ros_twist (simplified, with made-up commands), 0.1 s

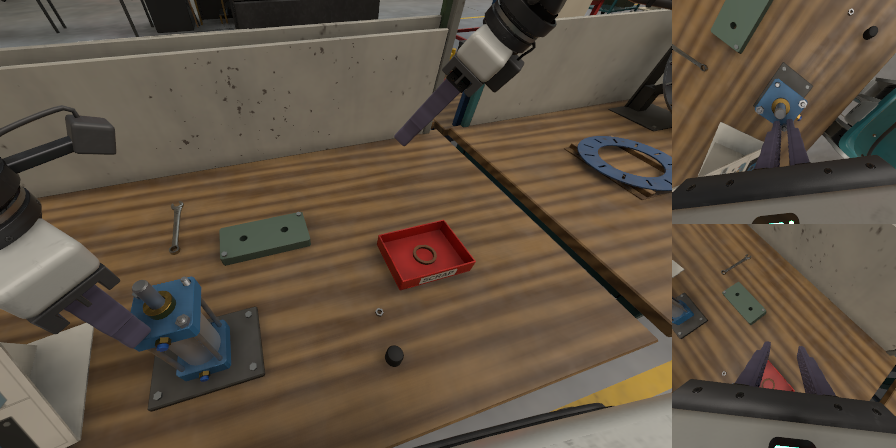R 539 -226 259, 35 35 -87, 70 -71 0, 50. L 310 183 192, 0 0 -100, -64 -77 0, 12. Base. Camera 147 -16 493, 66 -14 -74, -20 -98 0

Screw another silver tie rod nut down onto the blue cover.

right_twist: {linear: {x: 0.000, y: 0.000, z: 0.000}, angular: {x: 0.00, y: 0.00, z: 0.00}}
right_gripper: {position: 0.050}
left_twist: {linear: {x: -0.005, y: 0.002, z: 0.000}, angular: {x: -0.01, y: 0.00, z: -1.35}}
left_gripper: {position: 0.000}
cmd_vel: {linear: {x: 0.000, y: 0.000}, angular: {z: 0.00}}
